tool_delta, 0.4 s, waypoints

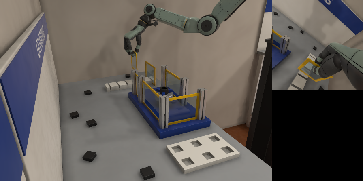R -27 320 1274, 0 100 1, -94 0 -33, 0, tips 20 44 149, 28 62 150, 5 63 149, -16 61 146. Base. Camera 532, -1 41 91, 100 4 0

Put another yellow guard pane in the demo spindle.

R520495427500500500500t501513496i499492497m500498499r500498499 B500500500
